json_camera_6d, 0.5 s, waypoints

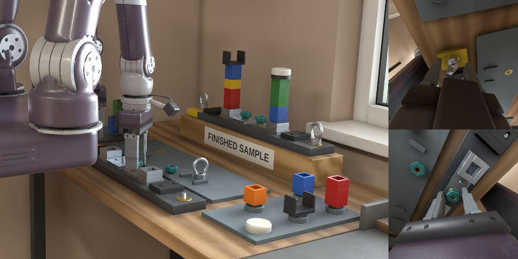R -133 73 1474, -3 97 22, -24 21 -95, 42. L -278 8 1688, -4 97 22, 99 0 17, 56. Base. Camera 448, 4 -97 -22
{"right": {"position": [-0.133, 0.073, 1.474], "rotation": [0.971, 0.085, -0.225, -0.238, 0.207, -0.949], "gripper": 0.042}, "left": {"position": [-0.278, 0.008, 1.688], "rotation": [-0.167, -0.223, 0.961, 0.985, 0.000, 0.171], "gripper": 0.056}, "base": [0.000, 0.000, 0.000]}

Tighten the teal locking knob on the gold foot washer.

{"right": {"position": [-0.133, 0.073, 1.473], "rotation": [0.616, -0.152, 0.773, 0.787, 0.165, -0.595], "gripper": 0.042}, "left": {"position": [-0.279, 0.008, 1.688], "rotation": [-0.962, -0.097, 0.254, 0.269, -0.204, 0.941], "gripper": 0.056}, "base": [0.000, 0.000, 0.001]}
